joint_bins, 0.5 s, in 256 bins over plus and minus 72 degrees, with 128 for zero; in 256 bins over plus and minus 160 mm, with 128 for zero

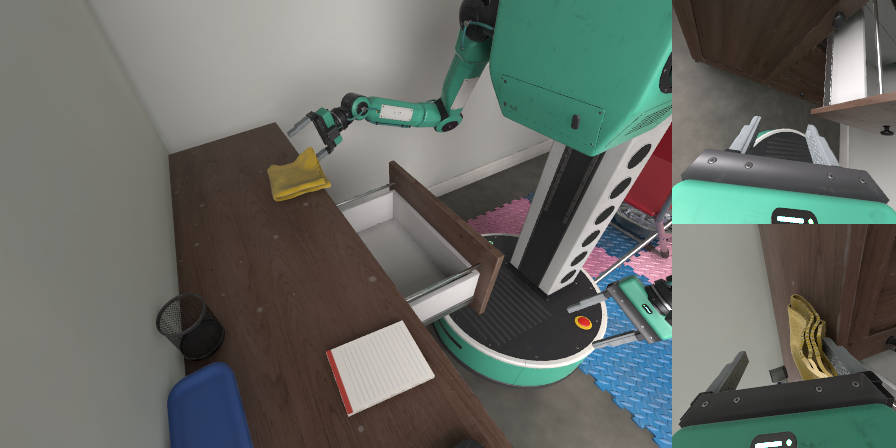R joints -11 28 17 124 -140 41 -97, 589 -406 874, 95 13 -29, -29 -4 -96, 110. L joints 35 82 -122 134 -55 -45 141, 245 297 679, 58 -34 -74, -1 -91 42, 66. Torso joints 588. Camera 782 423 1342, -22 -70 -68, -91 40 -12

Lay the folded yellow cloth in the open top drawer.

122 128 127 124 130 119 123 103 128 128 128 128 128 128 128 153 128
